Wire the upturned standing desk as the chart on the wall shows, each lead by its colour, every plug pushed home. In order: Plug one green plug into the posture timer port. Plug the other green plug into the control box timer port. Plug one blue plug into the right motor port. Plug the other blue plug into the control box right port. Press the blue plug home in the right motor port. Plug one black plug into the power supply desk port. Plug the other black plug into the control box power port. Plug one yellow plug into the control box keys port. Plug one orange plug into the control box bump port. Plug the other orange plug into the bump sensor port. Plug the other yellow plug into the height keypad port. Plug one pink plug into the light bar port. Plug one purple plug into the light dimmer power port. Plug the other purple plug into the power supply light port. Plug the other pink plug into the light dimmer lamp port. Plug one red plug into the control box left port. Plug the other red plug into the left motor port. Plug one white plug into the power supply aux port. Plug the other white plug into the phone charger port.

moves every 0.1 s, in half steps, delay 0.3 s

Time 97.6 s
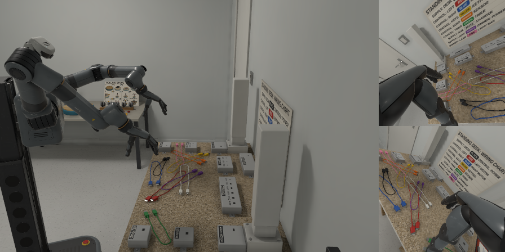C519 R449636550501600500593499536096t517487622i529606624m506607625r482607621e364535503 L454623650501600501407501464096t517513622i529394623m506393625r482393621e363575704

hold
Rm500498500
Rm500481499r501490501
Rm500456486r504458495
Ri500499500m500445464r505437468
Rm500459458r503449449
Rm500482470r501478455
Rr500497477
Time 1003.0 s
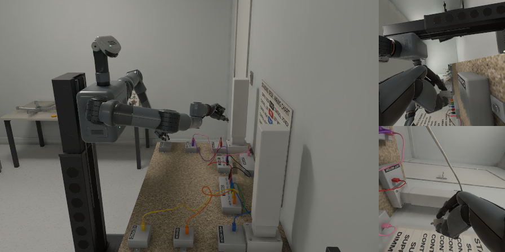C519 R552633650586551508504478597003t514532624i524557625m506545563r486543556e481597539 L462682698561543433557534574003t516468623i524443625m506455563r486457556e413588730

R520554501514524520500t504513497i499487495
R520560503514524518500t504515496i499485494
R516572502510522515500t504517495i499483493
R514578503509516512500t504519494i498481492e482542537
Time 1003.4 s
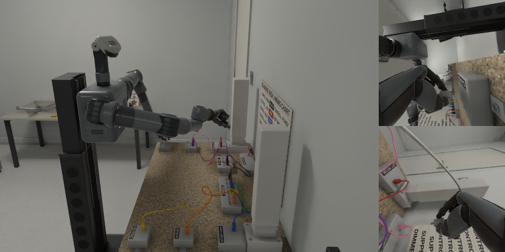C519 R555643651577564500525471592003t514532624i524557625m506545563r486543556e480604545 L462682698561543433557534575003t516468623i524443625m506455563r486457556e413588730

R509578501505508507500t505520493i498479491
R506572498t505518494i498481492
R499566498t506516495i499484493
R495558498t505510498i499489496
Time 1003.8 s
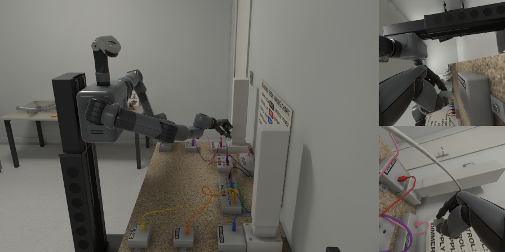C519 R559659651569572495541468585002t513532623i524556625m506545563r486543556e477614553 L462682699561543433557534575003t516468623i524443625m506455563r486457556e413588730

R491548499
R490540497
R486532497
R485526495e496512495 Lt506481493
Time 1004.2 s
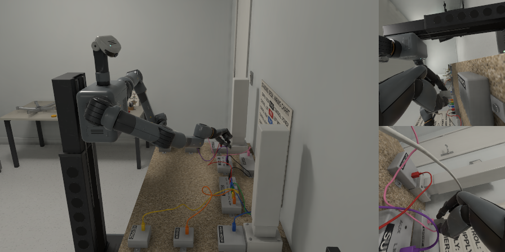C519 R559672651568573494541468585002t513532623i524557625m506545563r486543556e473622558 L462682698561543433557534574003t516468623i524443625m506455563r486457556e414588730

R486520497
R488514496
R489510498
R492506497
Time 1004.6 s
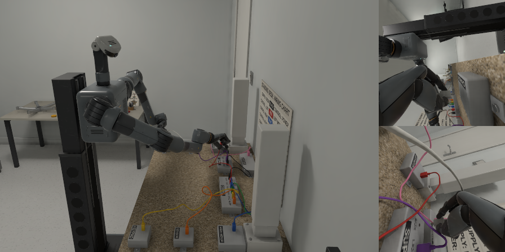C519 R556679651569573494541468585003t514532624i524557626m506545563r486543556e470626558 L462682698561543433557534574003t516468623i524442625m506455563r486457556e414588730

R495504498
R496502500
hold
hold
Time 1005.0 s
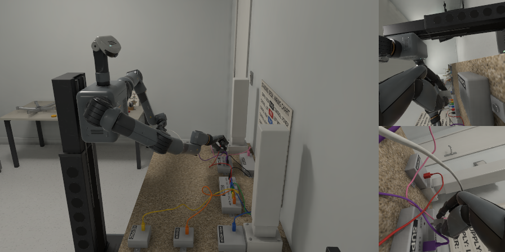C519 R554681650569573494541468585003t514532624i524557626m506545563r486543556e470627557 L462682698561543433557534574003t517468623i524442625m506455563r486457556e413588730

hold
hold
hold
hold
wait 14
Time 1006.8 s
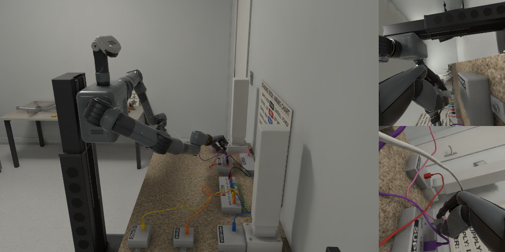C519 R553682650569573494541468585003t514532624i524557626m506545563r486543556e470628557 L462682698561543433557534574003t517468623i524442625m506455563r486457556e413588730

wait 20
Lt504481494
hold
hold
hold
hold
hold
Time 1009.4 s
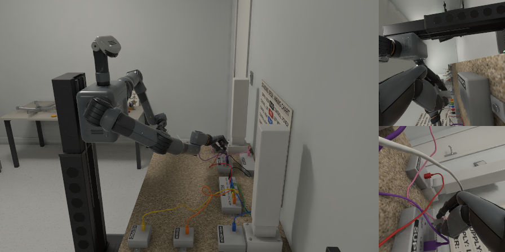C519 R553682650569573494541468585003t514532624i524557626m506545563r486543556e470628557 L462682698561543433557534574003t516468623i524442625m506455563r486457556e413588730

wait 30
Lt506481493i499518492
hold
hold
hold
hold
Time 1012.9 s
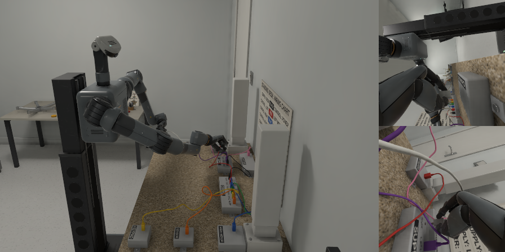C519 R553682650569573494541468585003t514532624i524557626m506545563r486543556e470628557 L462682698561543433557534574003t516468623i524442625m506455563r486457556e413588730

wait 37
Lt504481493
hold
hold
hold
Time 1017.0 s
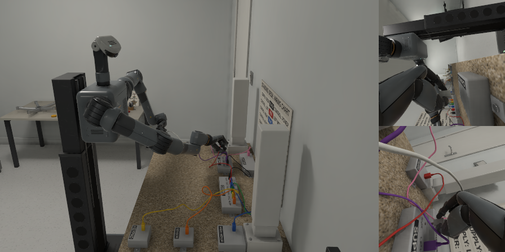C519 R553682650569573494541468585003t514532624i524557626m506545563r486543556e470628557 L462682698561543433557534574002t517467623i524442625m506455563r486457556e413588730

hold
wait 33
Lt506482494
hold
hold
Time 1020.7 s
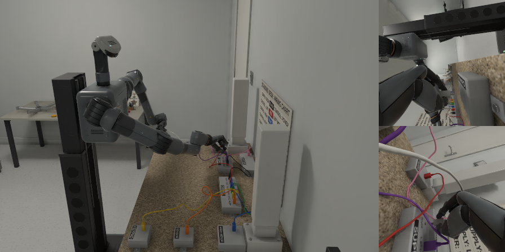C519 R553682650569573494541468585003t514532624i524557626m506545563r486543556e470628557 L462682698561543433557534574002t516467623i524442625m506455563r486457556e413588730

hold
hold
hold
hold
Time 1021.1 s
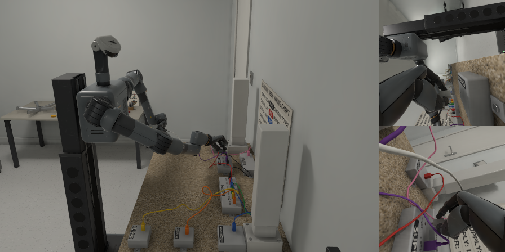C519 R553682650569573494541468585003t514532624i524557626m506545563r486543556e470628557 L462682698561543433557534574003t517467623i524442625m506455563r486457556e413588730

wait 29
Lt504481493
hold
hold
hold
hold
hold
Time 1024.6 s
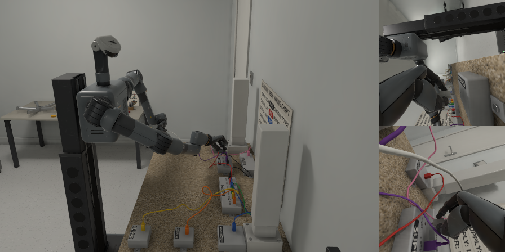C519 R553682650569573494541468585003t514532624i524557626m506545563r486543556e470628557 L462682698561543433557534574002t516467623i524442625m506455563r486457556e413588730

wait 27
R498504501501502497500 L499504498499500503500e508502499
R496506501504502494500 L499506498497500503500
R496510500506500493500 L500508500497500503500
R497512499506500493500 L501510502498500505500
R496512500506500493500 L501510502498500505500
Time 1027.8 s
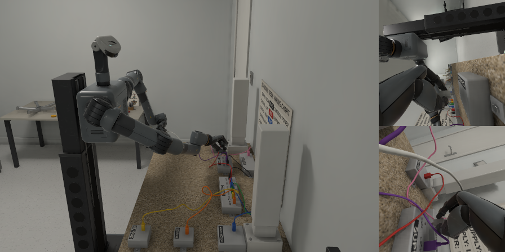C519 R553682650569572494541467585003t514532624i524557626m506545563r486543556e470628557 L462682698560544433557535574002t516467623i524442625m506455563r486457556e414588730

R496510500505500496500 L501508502497500503500
R498506501503500497500 L500508500497500503500
R500502500 L500506500497500503500
L500504500
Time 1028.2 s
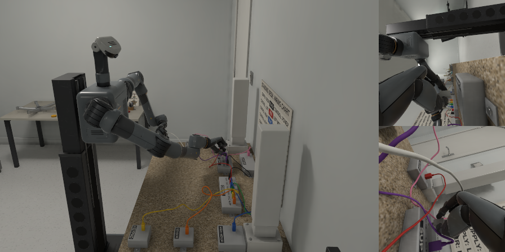C519 R552684651572569497540462583003t514532624i524557626m506545563r486543556e467632557 L462684699559544432556538574002t516467623i524442625m506455563r486457556e415591730

hold
hold
hold
hold
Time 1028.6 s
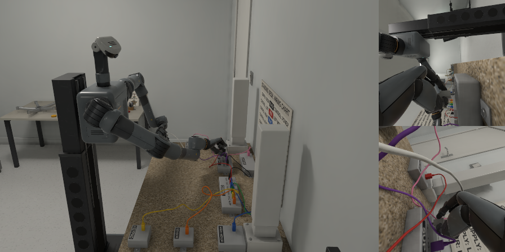C519 R552685651573568498539460583003t514532624i524557626m506545563r486543556e467633557 L462685699558544431555541573002t516467623i524442625m506455563r486457556e416593730

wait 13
Lt506482494i499519492
hold
hold
hold
hold
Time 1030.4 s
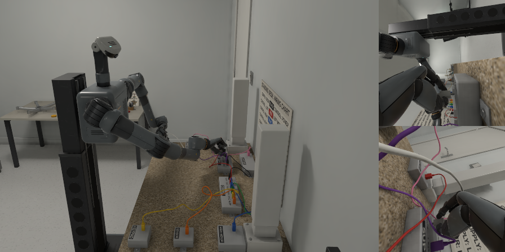C519 R552685651573568498539460583003t514532624i524557626m506545563r486543556e467633557 L462685699558544431555541573002t517467623i524442625m506455563r486457556e416593730

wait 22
Lt504482494
hold
hold
hold
hold
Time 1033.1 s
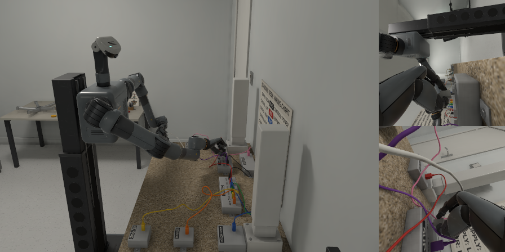C519 R552685651573568498539460583003t514532624i524557626m506545563r486543556e467633557 L462685699558544431555541573003t517467623i524442625m506455563r486457556e416593730

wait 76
L500500500
R500502500501500502500 L501502502501500497500
R500504500
R500504500 L500504500
R500504500 L500506500
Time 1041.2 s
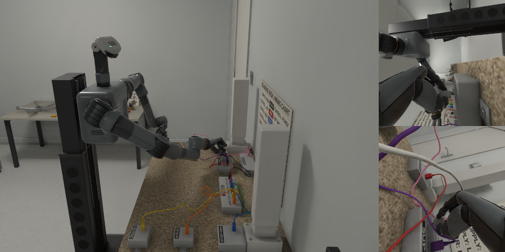C519 R552685651573568498539460583003t514532624i524557626m506545563r486543556e467633557 L462685699558544431555541573003t516467623i524442625m506455563r486457556e416593730

R500506500 L499506498
hold
Rt504512497i499487496 L500504500
Rt504514496i499485494
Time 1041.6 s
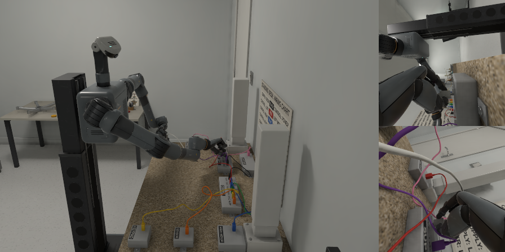C519 R552685651573568498540460583003t514532624i524557626m506545563r486543556e467633557 L462686699558543432556540573002t516467623i524442625m506455563r486457556e416594729

Rt505517495i499483493
Rt505519494i498481492
R500504500t506526491i498475488
R501506497t507528489i498472486
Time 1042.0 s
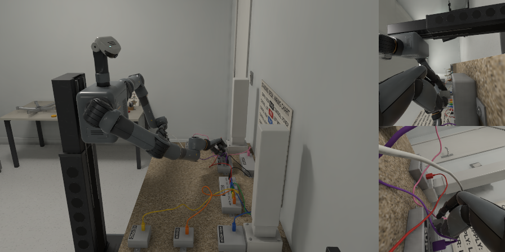C519 R552686651573568498539460583002t513532624i524557626m506545563r486543556e467633558 L462687699559543431556540573002t515467623i524442625m506455563r486457556e416594729

R500508496
R502510495500502500500
R503510492
R503512492 L500502500
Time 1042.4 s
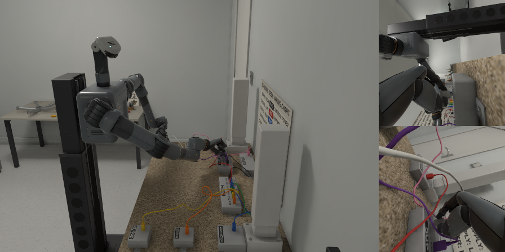C519 R552686651573568498539460583000t511534623i524556626m506545563r486543556e466633558 L462687699559543431556540573002t515467623i524442625m506455563r486457556e416594729

R505514492
R505514490e499496503 L500502500500500500500
R505516490
R506518489 L502502499
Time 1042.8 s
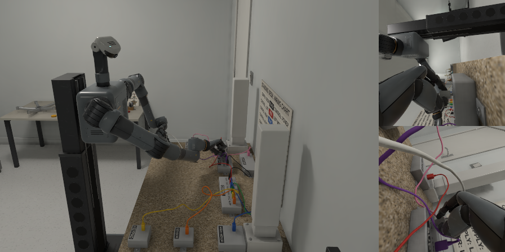C519 R552687651573568499539459582000t510535622i524557626m506545563r486543556e466634558 L462687699559543432556540573002t515467623i524442625m506455563r486457556e416594729

R506520487
R508520488
R508520488
hold
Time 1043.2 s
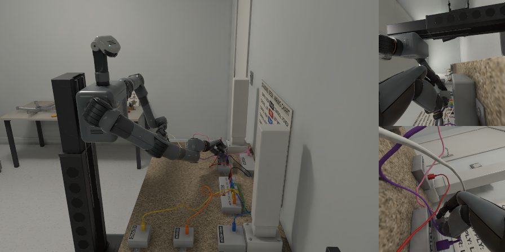C519 R551688651573568499539459582000t509537622i524557626m506545563r486543556e466633559 L462687699559543431556540573002t515467623i524442625m506455563r486457556e416594729

hold
R508516488
R509512490
R509510490
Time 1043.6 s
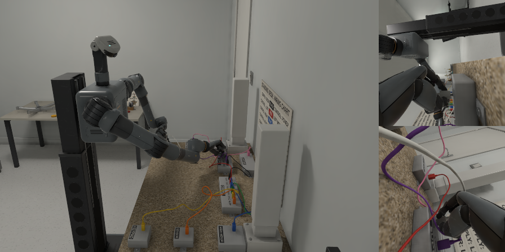C519 R551688651574568499539459582000t509538621i524558626m506545563r486543556e466633559 L462687699559543432556539573002t515467623i524442625m506455563r486457556e416594729

R506508489 Lt507482494
hold
hold
hold
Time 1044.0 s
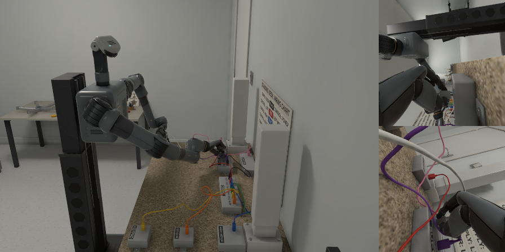C519 R551688651573568499539459582000t509538621i524558626m506545563r486543556e466633559 L462687699559543431556540573002t515467623i524442625m506455563r486457556e416594729

R508506488502502506500
R510504487506502510500
R512504487507502512500
R513504489508502514500
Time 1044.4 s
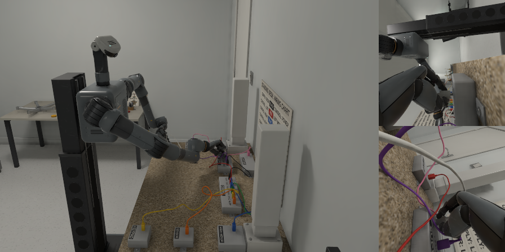C519 R551688651573568499539459582000t509538621i524558626m506545563r486543556e466633558 L462687699559543431556540573002t516467623i524442625m506455563r486457556e416594729

R511506489508502514500
R511506489505502513500
R509508490
hold
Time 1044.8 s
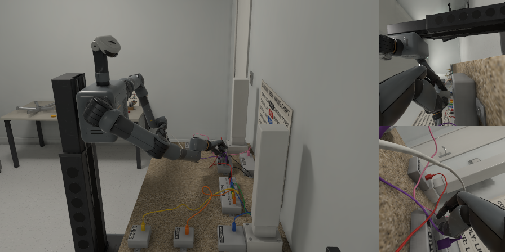C519 R552687650566575504543458580000t509538622i524558626m506545563r486543556e466633557 L462687699559543431556540573002t516467623i524442625m506455563r486457556e416594729

R505508492500502500500
hold
R507508491
Rt510525490i497468483
